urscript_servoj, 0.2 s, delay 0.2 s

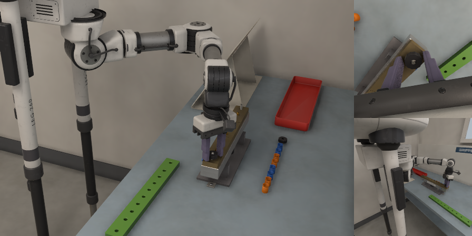R joints -46 90 88 116 89 92 148, 673 -92 118, 1 0 -100, -62 -79 -1, 37. Torso joints 667. Base. Camera 919 -1130 797, -28 83 -47, 94 34 3
servoj([-0.8000, 1.5741, 1.5358, 2.0242, 1.5590, 1.6000, 2.5826])
rq_move(170)
set_torso([0.667])
set_base([0.000, 0.000, 0.0000])

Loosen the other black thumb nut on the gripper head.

servoj([-0.7997, 1.5741, 1.5359, 2.0241, 1.5586, 1.5998, 2.5424])
rq_move(255)
